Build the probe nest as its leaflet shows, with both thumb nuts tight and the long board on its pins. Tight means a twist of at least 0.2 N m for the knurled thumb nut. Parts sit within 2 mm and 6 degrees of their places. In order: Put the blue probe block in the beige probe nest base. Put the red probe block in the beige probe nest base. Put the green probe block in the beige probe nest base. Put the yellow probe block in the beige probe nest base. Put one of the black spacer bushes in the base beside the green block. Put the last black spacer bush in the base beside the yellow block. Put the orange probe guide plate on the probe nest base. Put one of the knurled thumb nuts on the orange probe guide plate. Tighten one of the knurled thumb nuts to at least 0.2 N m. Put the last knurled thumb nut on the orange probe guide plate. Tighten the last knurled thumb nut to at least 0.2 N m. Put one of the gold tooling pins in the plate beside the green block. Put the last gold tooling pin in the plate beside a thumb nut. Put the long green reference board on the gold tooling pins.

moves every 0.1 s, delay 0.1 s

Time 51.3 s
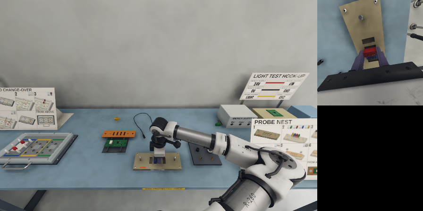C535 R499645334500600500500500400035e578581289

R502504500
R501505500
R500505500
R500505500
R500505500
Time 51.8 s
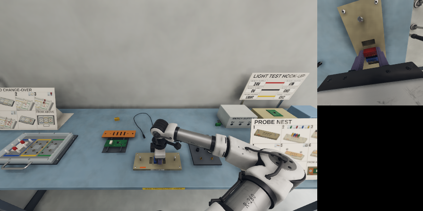C535 R500647334500600500500500400035e578582289

R500503500
hold
hold
R500501500500500500514
R500501500500500500511
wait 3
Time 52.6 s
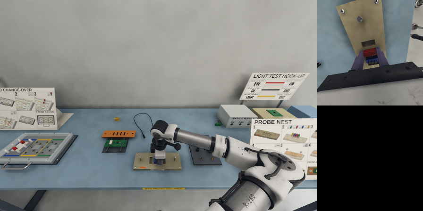C535 R500648334500600500500500400038e578583289

hold
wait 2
R500491500
R500481500
R503471500500502500500
R507466501500505500537e503485493
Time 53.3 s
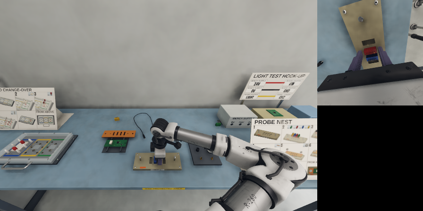C535 R500644334500600500500500400046e578581288

R517470504500510500500e505487487
R528480506500517500500e509493479
R541491509500524500500
R551497511500530500500
R557500512500534499500
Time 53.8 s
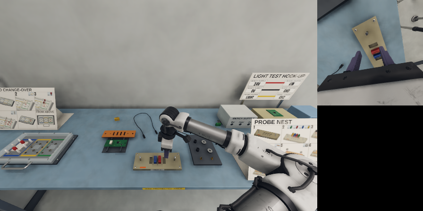C535 R512631336500600500475500403060e582576279

R558500512500535499500
R558500513500535500500
R559500513500534500500
R558500512501534499500
R556500512501533499500
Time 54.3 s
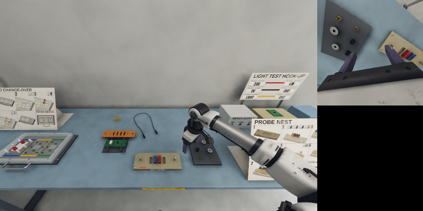C535 R544631343499600500422499438083e587575263

R550500511500529499500
R543500509500525499500
R534500507500520499500
R527500506501516500500e500502500
R518500504501511500500e500503501
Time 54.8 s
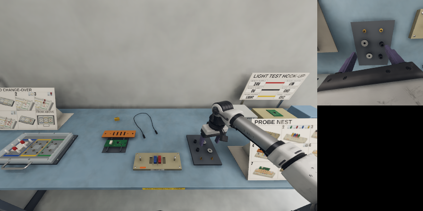C535 R569631347500600500401500484083e587574259

R511500502500506499500e500501501
R504499501500503499500e500500501
R501500501
hold
hold
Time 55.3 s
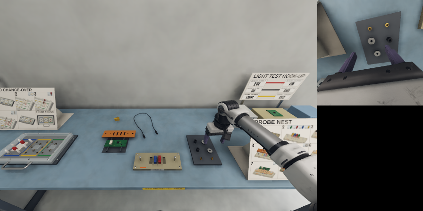C535 R575631349500600500400500496083e588574259

B501500500
B508503500
B520508500
R499501501 B534514500
B545518500
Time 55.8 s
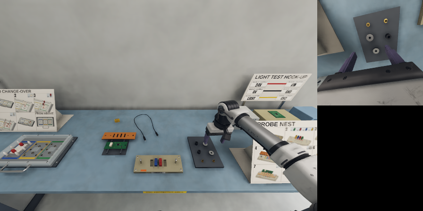C535 R574631349500600501400500496083e588575258

B552520500
B554521499
B552521499
B546518500
B536514500
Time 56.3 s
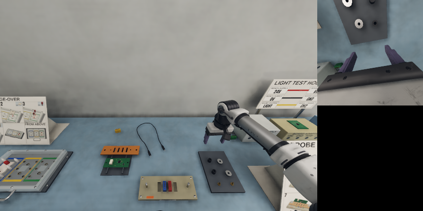C535 R574631349500600500400500496083e589574256

B522509500
hold
hold
hold
hold
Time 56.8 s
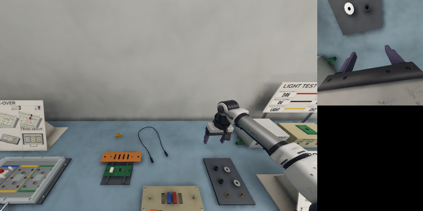C535 R574631349500600500400500496083e587574260

hold
hold
hold
hold
R501500501
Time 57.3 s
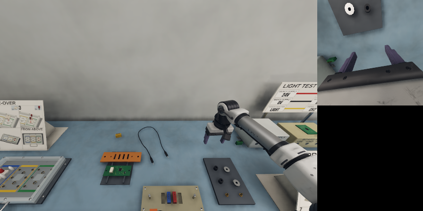C535 R574631349500600500400500496083e588574259

R508500502
R517500505
R530501509
R540501513
R549500515
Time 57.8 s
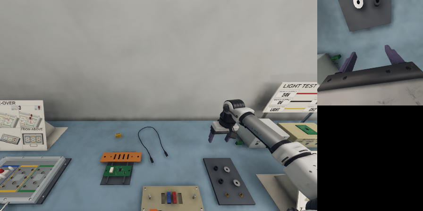C535 R584631351500600500400500496083e587575261

R554500517
R553500516
R549501515500499499500
R540503512
R531507509
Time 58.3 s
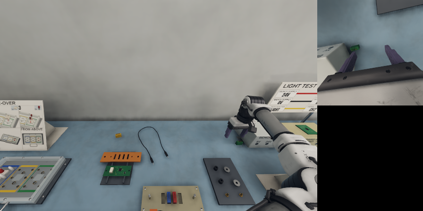C535 R611632359499600500400499496083e585576272

R520512505
R510515502
R504512501
R502508501
R501504500
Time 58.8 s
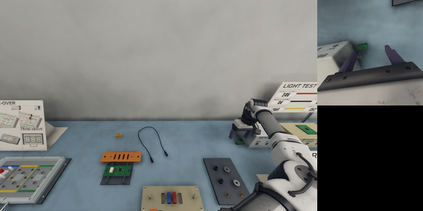C535 R618638361500600500400500495083e583579278

R500503500
hold
R500501500
hold
hold
R503507499500499500500
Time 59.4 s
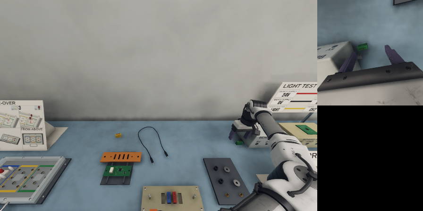C535 R618639361500600500400500495083e583580278

R506514499500498500500
R504519500
R502520500
R500515500
R500510500
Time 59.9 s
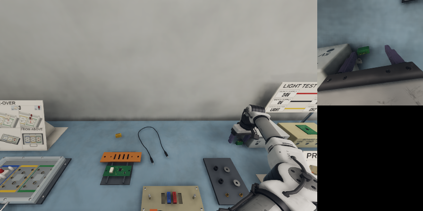C535 R620648361500600500400500494083e583584279

R500505500
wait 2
R500500500500500500460
R500500500500500500460
R500500500500500500460
hold
R500500500500500500460
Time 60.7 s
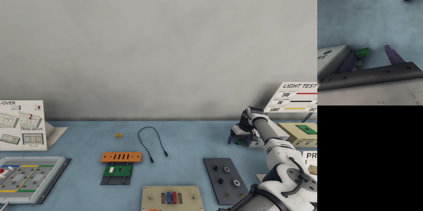C535 R620649361500600500400500494079e583585279

R500500500500500500463
hold
hold
hold
hold
R500496500500500500490
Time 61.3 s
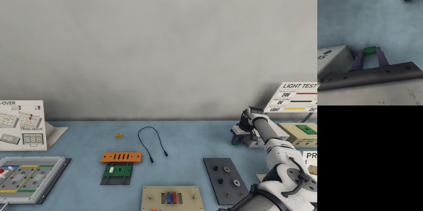C535 R620649361500600500400500494035e583585279

R500490500
R500483500
R500476500
R500473500
R500476500
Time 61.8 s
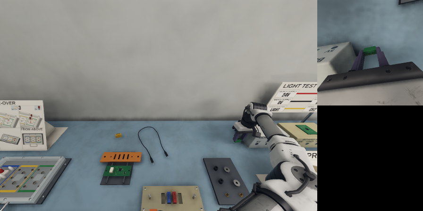C535 R620641361500600500400500494035e583581278

R500483500
R500488500
R500494500
R500498500
hold
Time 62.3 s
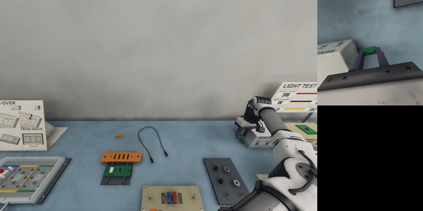C535 R620634361500600500400500494035e583577279

hold
R492499497500495500500
R483499493500489500500
R471499487500482500500
R460499482500476501500
R450498477500469501500
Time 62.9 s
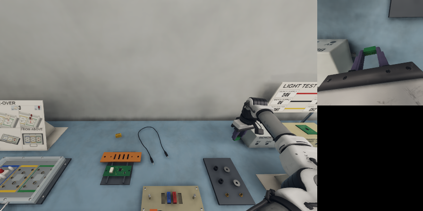C535 R611633357501600500404501474035e585576272

R444498475499464501500e507502467
R441498473499463501500
R440498473499463501500
R441498473499462501500
R442498475499463501500
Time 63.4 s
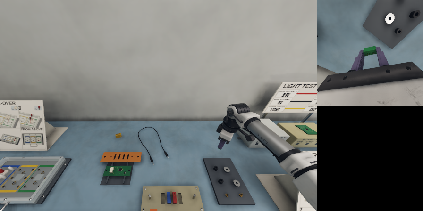C535 R580632344501600501440501420035e588576254

R447498477499467501500
R454499479499471501500
R462499483499476501500
R471499487499481501500
R480499492499487500500
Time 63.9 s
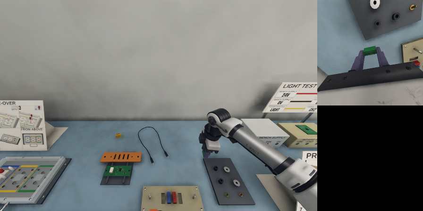C535 R556631333500600501490501400035e589576248

R488500495500493500500
R495500498500497500500
hold
R500500500
hold
B499500500
B493504500
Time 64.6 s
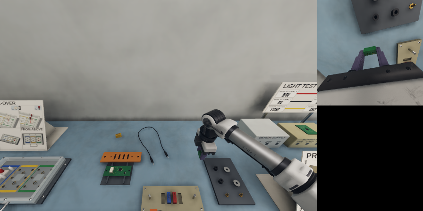C535 R551631331500600500500500400035e589576248

B483512500
B472521501
B462529501
B455533501
B452535501
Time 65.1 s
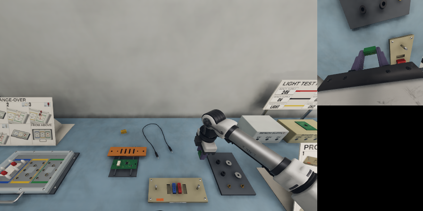C535 R551631331500600500500500400035e588576248

B453535501
B457532500
B464527500
B473520501
B484512501
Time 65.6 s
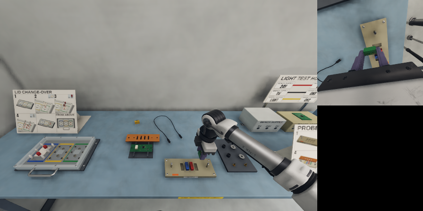C535 R552631331501600501500501400035e589576249

hold
hold
hold
hold
hold
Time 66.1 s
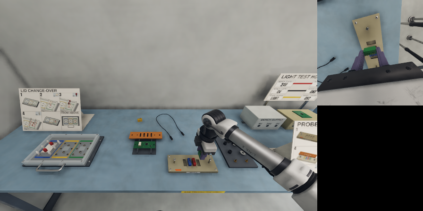C535 R551631331500600500500500400035e588576248

hold
hold
R499506499
R499512499
R499514499
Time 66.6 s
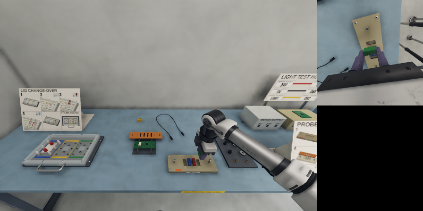C535 R551632331500600500500500400035e589576248

R499513499
R499509499
R499505500
R500503500
hold
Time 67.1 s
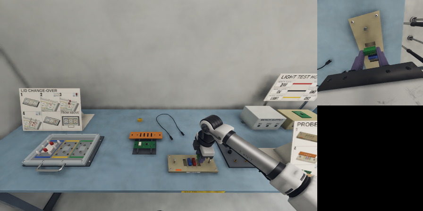C535 R551638330500600500500500400035e589579248

R500501500
hold
hold
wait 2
R500505500
R500510500
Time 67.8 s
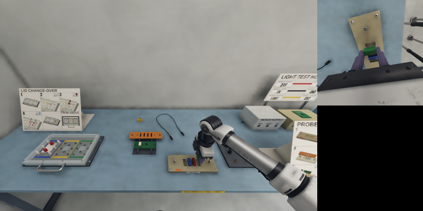C535 R551638330500600500500500400035e589579248

R501513500
R501513500500501500500
R502510499
R502506499
R503505499
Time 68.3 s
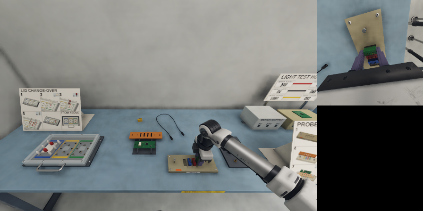C535 R551644330500600500499500400035e589582248

R503505500
R502505500
R501505500
R501505500
R501505500
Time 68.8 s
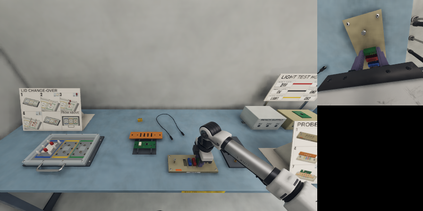C535 R552647330500600500499500400035e589583248

hold
hold
R501505500499500500514
R501505500499500500511
hold
hold
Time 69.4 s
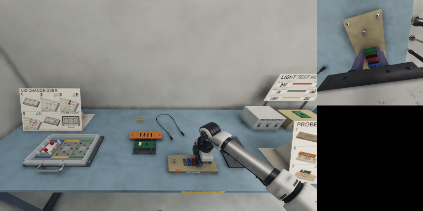C535 R552647330500600500499500400040e589584248

R500500500
hold
hold
hold
R500491500
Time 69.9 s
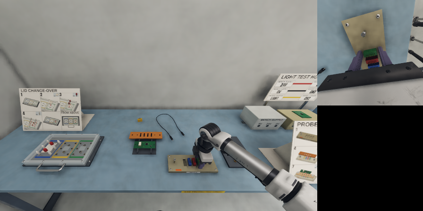C535 R552648330500600500499500400046e589584248

R500481500
R497472502500501500500
R494468506500503500504
R485476515500506500500
R475487524500510500500
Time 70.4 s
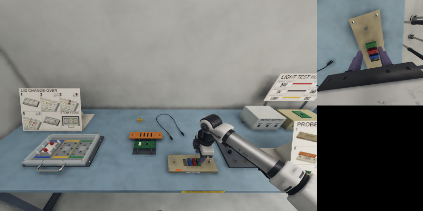C535 R550636332500600500496500400047e589578249

R465495532500514500500
R459498538500517500500
R456500541500518500500e484501559
R455500542500518500500
R454501542501519500500
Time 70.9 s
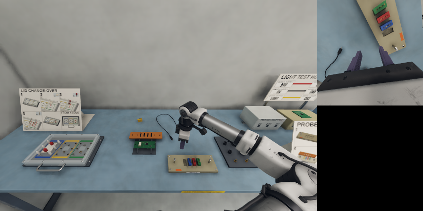C535 R529634351500600499468499405050e584576275

R455500542501519500500
R455500542501518500500
R455500542501518500500
R455500542501519500500
R455500542501519500500
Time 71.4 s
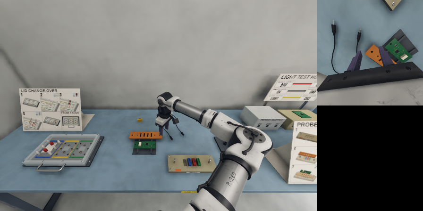C535 R505634374500600499437499422050e567575304

R455500542501518500500
R455500542501518500500
R455499542501518500500
R456499542501518500500
R458500540502518500500
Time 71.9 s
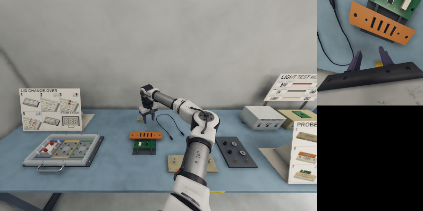C535 R480634396500600499415499448050e541575325

R461500537502516500500
R468500532501513500500
R475501526501511500500
R484507517501507500500
R492512510501504500500
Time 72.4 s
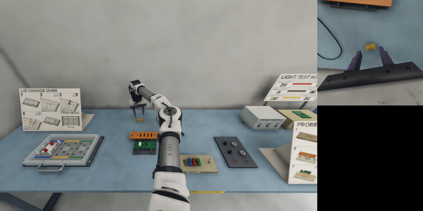C535 R462635413500600499404500472050e510577335

R498512505
R500509502
R501505501
R501503500
hold
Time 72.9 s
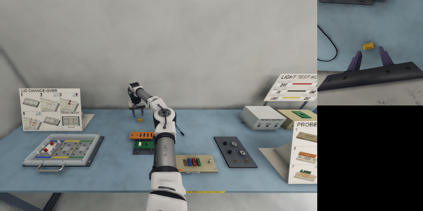C535 R461639415500600500403500474050e505579336

hold
hold
hold
R503507502
R505515503501501500500
R504520502
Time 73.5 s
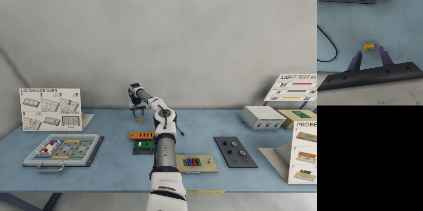C535 R462642415500600500403500474050e505580336

R501520501500500500500
R500516500
R500510500
R501505500
hold
